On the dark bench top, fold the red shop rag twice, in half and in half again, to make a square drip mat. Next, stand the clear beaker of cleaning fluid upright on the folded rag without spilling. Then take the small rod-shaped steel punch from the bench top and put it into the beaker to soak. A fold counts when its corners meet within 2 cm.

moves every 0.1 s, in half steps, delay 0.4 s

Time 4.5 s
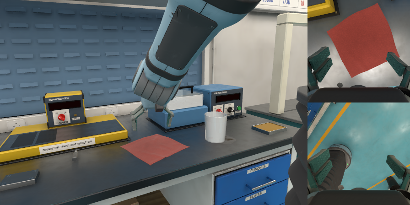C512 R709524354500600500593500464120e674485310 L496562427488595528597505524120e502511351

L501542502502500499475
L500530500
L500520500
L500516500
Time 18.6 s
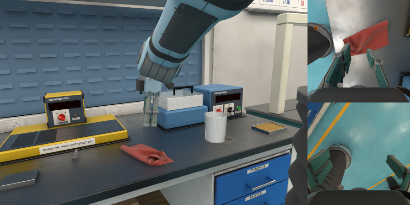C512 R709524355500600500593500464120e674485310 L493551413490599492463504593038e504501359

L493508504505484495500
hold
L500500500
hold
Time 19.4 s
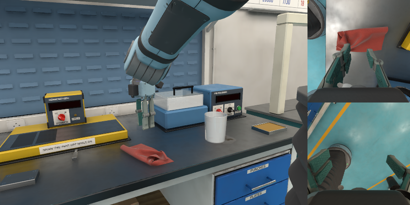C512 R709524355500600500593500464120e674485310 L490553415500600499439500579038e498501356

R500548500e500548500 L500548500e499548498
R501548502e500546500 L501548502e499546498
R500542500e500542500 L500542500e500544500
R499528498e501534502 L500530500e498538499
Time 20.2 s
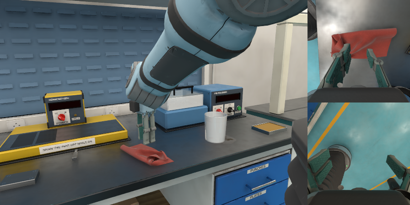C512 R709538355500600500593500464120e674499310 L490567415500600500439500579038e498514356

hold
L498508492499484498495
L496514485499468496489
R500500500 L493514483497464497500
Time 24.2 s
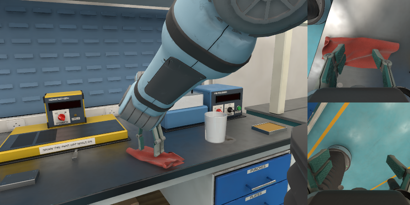C512 R709539354500600500593500464120e674501310 L494573409501600499420501561057e495523349

hold
hold
L537500504
L573502509500496500500
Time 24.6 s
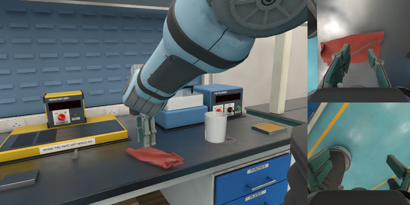C512 R709539354500600500593500464120e674501310 L490568414501600500438501578041e496517354

L592504512500494500500
L596506511500492500500
L590516510502492499500
L579530509499492498500
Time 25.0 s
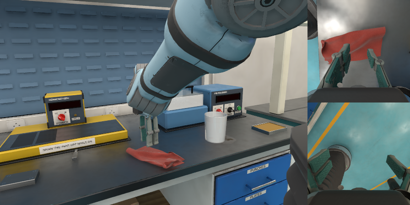C512 R709539354500600500593500464120e674501310 L495568415500600500438500579041e498517355

L558542507499494498500
L534544503502496499500
L515534500
L500518494
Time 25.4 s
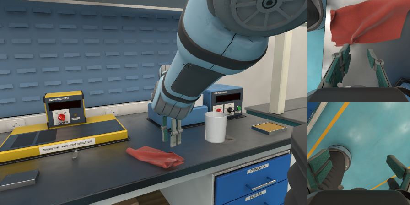C512 R710539354500600500593500464120e674501310 L515571417499600500434500575041e511521357

L489508484
L483502478
L482502474
L485498477
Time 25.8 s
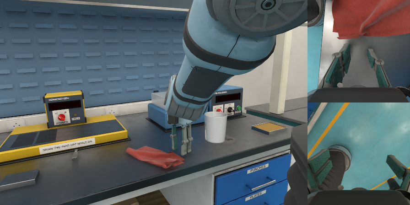C512 R709539355500600500593500464120e674501310 L522579418500600500432500573041e518522358

L490484486
L494470493
L482460495
L463456494
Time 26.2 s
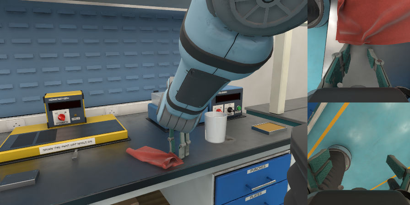C512 R709539354500600500593500464120e674501310 L519580413500600501432499573041e514527354

L442466493
L428482493
L423488492
L428488493
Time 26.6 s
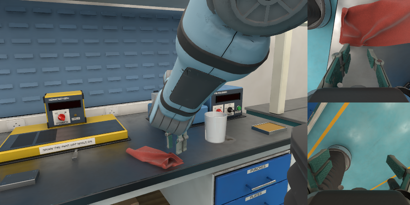C512 R710539354500600500593500464120e674501310 L516573411500600501432499573041e510528352

L457492495
hold
hold
hold
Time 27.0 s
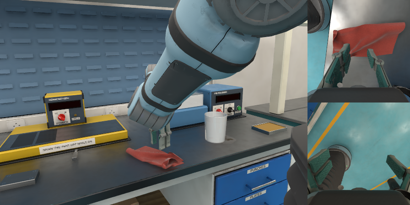C512 R709539354500600500593500464120e674501310 L501569410500600500432500573041e499524351

L502524501
L503548503
L503548503
L502536501500502500500
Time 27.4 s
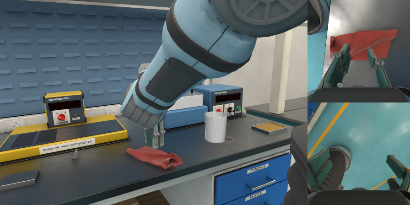C512 R709539354500600500593500464120e674501310 L497568409500600500432500573041e495522350

L502524499
L502516499
L500510500
L500506500502500499490
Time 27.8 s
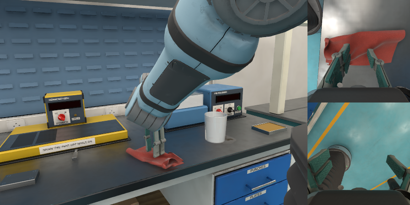C512 R709539354500600500593500464120e674501310 L498577410500600499432501573041e498524350

L498502499502500499490
L498500499500500500490
L498502499500500500490
L497502497500500500490
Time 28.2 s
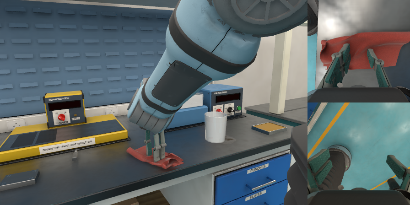C512 R709539354500600500593500464120e674501310 L498580410500600500432500574041e499525350

L497502497500500500490
L497502497
L497504497
L497504497498500501490
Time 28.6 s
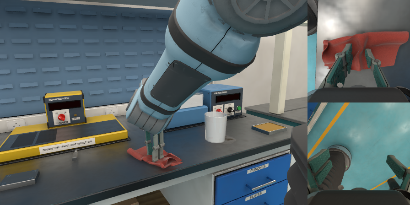C512 R709539354500600500593500464120e674501310 L497580410500600500432500574031e498525350

L497504497498500501490
L498502499501500502490
L498500499501500502494
L498500499500500500495
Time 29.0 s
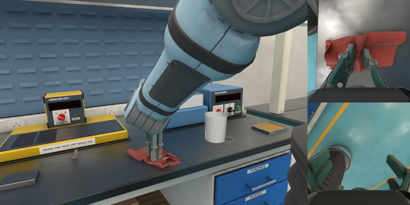C512 R709539354500600500593500464120e674501310 L497580409501600500432500574021e497526349

hold
hold
hold
hold
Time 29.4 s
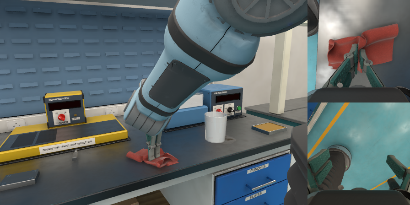C512 R709539354500600500593500464120e674501310 L497580409500600500432500574004e497526349

L500476500
L499450502502500501500
L497438503
L495434505503500503500
L489432513504498505500
L485438521506500507500
